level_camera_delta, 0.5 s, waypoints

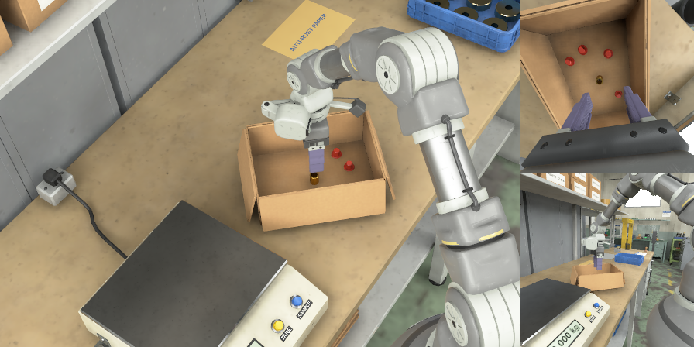R 17 1270 1023, 0 100 -5, 13 -5 -99, 57. Camera 1389, -6 79 61, 100 7 0

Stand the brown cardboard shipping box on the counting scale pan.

R512488432495500499500
